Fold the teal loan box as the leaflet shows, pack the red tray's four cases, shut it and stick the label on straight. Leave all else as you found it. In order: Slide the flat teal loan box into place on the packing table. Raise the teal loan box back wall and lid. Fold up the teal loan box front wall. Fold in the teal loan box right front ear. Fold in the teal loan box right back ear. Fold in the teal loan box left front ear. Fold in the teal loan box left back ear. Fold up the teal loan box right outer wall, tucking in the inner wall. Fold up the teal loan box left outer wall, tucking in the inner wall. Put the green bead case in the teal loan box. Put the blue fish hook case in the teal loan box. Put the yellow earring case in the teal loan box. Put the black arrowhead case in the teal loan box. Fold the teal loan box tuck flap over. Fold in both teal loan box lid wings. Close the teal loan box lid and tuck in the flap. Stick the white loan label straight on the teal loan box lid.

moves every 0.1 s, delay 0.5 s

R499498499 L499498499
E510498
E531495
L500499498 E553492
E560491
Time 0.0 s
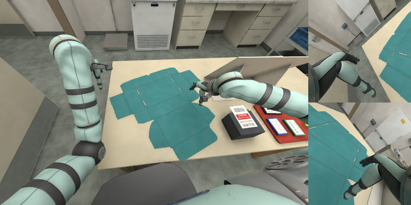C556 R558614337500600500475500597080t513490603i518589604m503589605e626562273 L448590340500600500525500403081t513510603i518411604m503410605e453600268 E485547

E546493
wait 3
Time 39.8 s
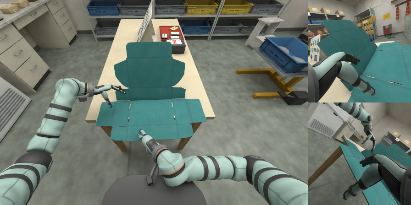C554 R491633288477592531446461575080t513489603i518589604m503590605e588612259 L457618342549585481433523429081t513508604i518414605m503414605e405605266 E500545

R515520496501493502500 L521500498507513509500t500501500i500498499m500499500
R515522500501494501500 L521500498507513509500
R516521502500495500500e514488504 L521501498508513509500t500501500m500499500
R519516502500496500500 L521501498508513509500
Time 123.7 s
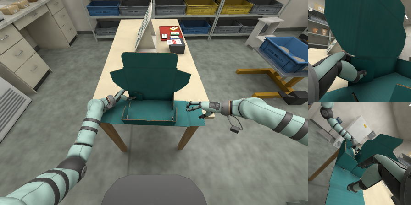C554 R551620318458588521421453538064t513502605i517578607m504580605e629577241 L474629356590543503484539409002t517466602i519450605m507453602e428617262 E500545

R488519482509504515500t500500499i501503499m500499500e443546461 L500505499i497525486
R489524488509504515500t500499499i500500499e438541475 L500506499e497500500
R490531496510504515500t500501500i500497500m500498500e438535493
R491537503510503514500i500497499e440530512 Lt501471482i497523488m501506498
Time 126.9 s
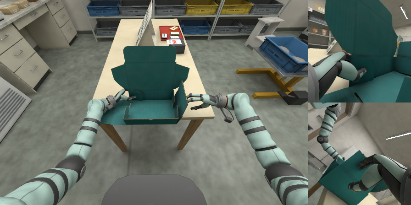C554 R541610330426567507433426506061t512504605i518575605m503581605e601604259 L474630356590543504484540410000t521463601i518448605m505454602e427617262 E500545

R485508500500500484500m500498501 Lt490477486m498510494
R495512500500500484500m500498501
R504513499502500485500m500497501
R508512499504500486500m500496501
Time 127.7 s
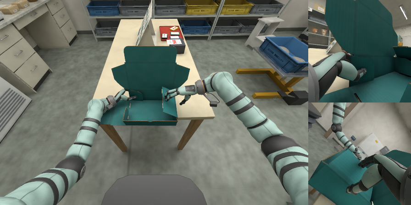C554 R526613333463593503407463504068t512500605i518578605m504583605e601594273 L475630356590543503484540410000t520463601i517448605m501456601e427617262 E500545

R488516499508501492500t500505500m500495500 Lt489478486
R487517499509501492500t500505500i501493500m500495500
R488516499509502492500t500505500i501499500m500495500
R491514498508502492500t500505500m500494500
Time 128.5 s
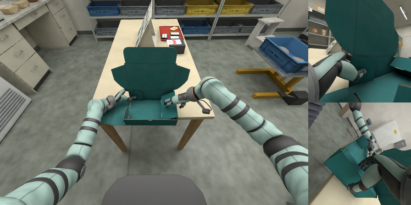C554 R525624333494596526400493503055t513507605i518574605m504575605e600597272 L475630356590543503484540410000t519463601i517448605m501456601e427617262 E500545

R507502502505500499500t500503500i499493501m500493500
R503500501m500494500
Rt500502499i500492500m500493499
Ri500494499m500494499
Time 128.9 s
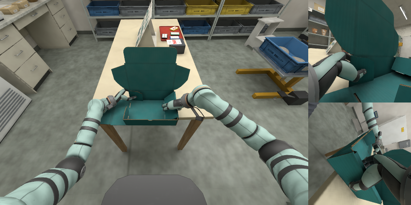C554 R525630333502593537400500505048t513512605i518576605m503571605e599600268 L475630356590543503484540410000t519463601i517448605m501456601e427617262 E500545

Rt500503499i500494499
R500500500i500495500m500495500
Rt500502500i500495500
Rt500502500m500495500 L500504499
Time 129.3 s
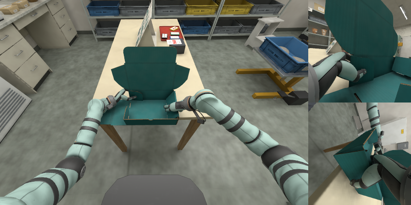C554 R527631333503590542400500505041t513517605i518573606m503570605e600601266 L475630356590543503484540410000t519463601i517448605m501456601e427617262 E500545

Rt500503500i500495500
Rm500495499
Rt500503500i500495500
Rt501505499i500494499m500495499
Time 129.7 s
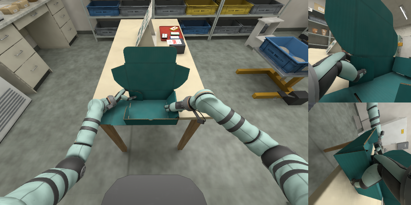C554 R527631333503590543400501505034t513520603i518569605m503566605e600601266 L475630356590543503484540410000t519463601i517448605m501456601e427617262 E500545

Rt501506499i500494499m500494499
Rt501507498i500493499
Rt501508498m500494499
R500499500t501509498i500493499
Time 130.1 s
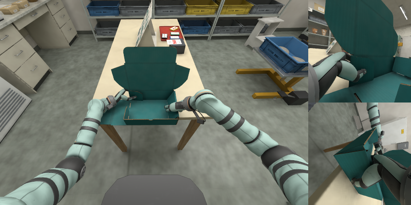C554 R527631333503590542400501505030t513522604i518566605m503564605e600601266 L475630356590543503484540410000t519463601i517448605m501456601e427617262 E500545

Rt501510498i499493499m500494499
Rt501512497i499493499
R499499500500500501500t501513497i499492499m501494499
Rt501515495i500492498m501493498
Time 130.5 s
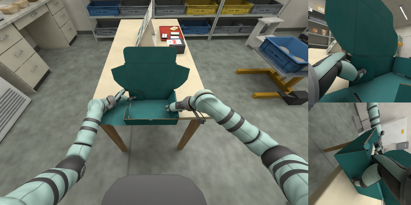C554 R527631333503591542400501505026t513524603i518563605m503561605e600601266 L475630356590543503484540410000t519463601i517448605m501456601e427617262 E500545

Rt501516495i500492498
Rt502517494i500491498m500493498
Rt502518494
Rt502519493i500491498m500493498
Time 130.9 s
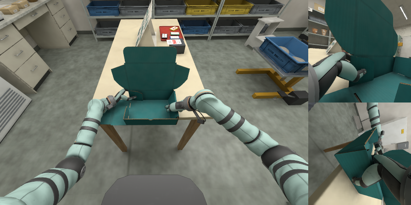C554 R527631333503591542400500505022t513525603i517560605m503559605e600601266 L475630356590543503484540410000t519463601i517448605m501456601e427617262 E500545

Rt502520493
Rt502521492i500491498
Rm500493498
Rt502522491i499490497m500493497
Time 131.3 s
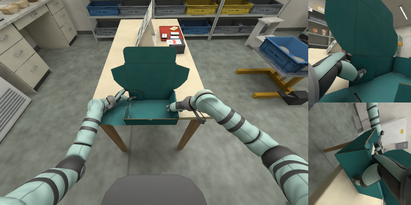C554 R527631333502591542400500505018t513526603i518557604m504557605e600601266 L474630356590543503484540410000t519463601i517448605m501456601e427617262 E500545

Rt503523490
Rt503524490i499489497m500493497
Rt503524489i500489496m500493497
Rt503525489 Lt489477486m503510494
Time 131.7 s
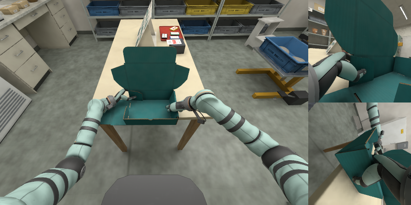C554 R527631333502591542400500505016t513527603i518556605m504556605e600601266 L474630356590543503484540410000t519463601i517448605m501456601e427617262 E500545

Rt503525488i499488496m500492497
Rt503526488i499488496
Rt503526487
R497498500t504527486i500487495
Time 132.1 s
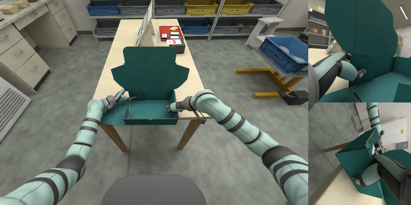C554 R527631333502591542400500505014t513528603i518555604m504555605e600601266 L474630356590543503484540410000t519463601i517448605m501456601e427617262 E500545

Rt504528486m500492497
Ri499486494m500491496
Rt504528485
Rt504529484i499485494
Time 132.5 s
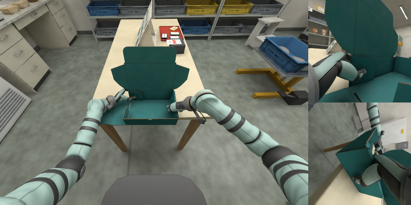C554 R527631333502591542400500505012t513529603i518554604m503554604e600601265 L474630356590543503484540410000t519463601i517448605m502456601e427617262 E500545

Rt504530483m501491496
Ri499485494
Rt504530483i499484494m501490496
hold
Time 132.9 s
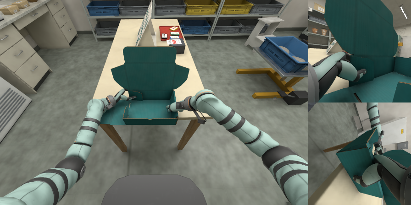C554 R528631333502591542400500505011t513530603i518553604m503554604e600601265 L474630356590543503484540410000t519463601i517448605m502456601e427617262 E500545

hold
hold
hold
hold
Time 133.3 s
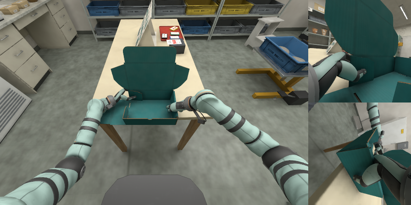C554 R528631333502591542400500505009t513531602i517553604m504553604e600601265 L474630356590543503484540410000t519463601i517448605m502456601e427617262 E500545

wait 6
R499498503500498500500
R502498505500496500500
hold
hold
hold
hold
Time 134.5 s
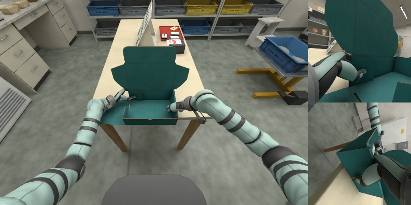C554 R528631333502591542400500505009t513531602i518552604m504553604e600601266 L474630356590543503484540410000t519463601i517448605m502456601e427617262 E500545

hold
R499501501
R499504500
R499505500
R498505500
R498505500
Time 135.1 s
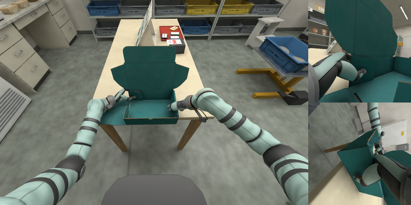C554 R529631334501591542400500502008t513532602i518553604m504553604e601600266 L474630356590543504485540410000t519463601i517448605m502456602e427617262 E500545

hold
R499505501
hold
Rt505525487i500486494
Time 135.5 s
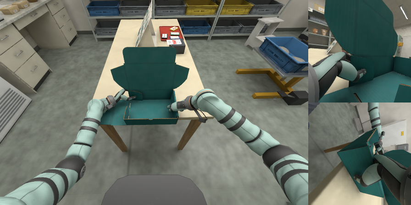C553 R529632335501590543400500502007t512532602i518553604m504553604e601601266 L474630356590543504485540410000t518463601i517448605m502456602e427617263 E500545

R499506501t504520491i500490496m499493497
R499507500t504516493i500493497m499495497
R499508500t502514494m500496498
R499509501t502512495i499494498m501497499
Rt502511497i499495499
Rt502510497i499496499m500498500
Ri500497499
Rt502510497
hold
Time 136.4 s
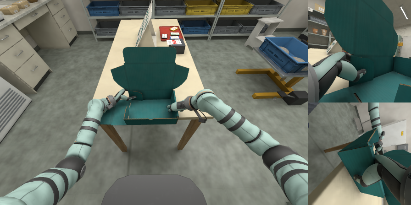C553 R529633335501590543400500502009t512531602i518553603m503553603e601601266 L474630356590543504485540410000t518463601i517448605m502456602e427617263 E500545

R498502503500498500500
R496497504500497500500t502508497
R494495504t500504499i500499500m500499500
R493493502t498501499i500501500m500501500e494501504
R494493500t498502499i500502500m500502500
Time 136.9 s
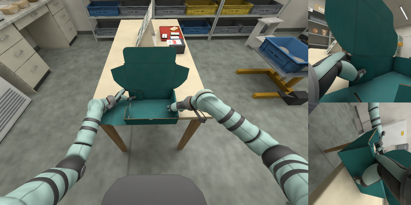C553 R528633335501591542400500502011t512530603i517553603m503553604e601601266 L474630356590543504485540410000t518463601i517448605m502456602e427617263 E500545

R495496500t498503499i500502500m500503500
R497497500t498504499i500502500m500503500 L502504496
Rt498505498i500502500 L502505495
Rt497507498 L502505495
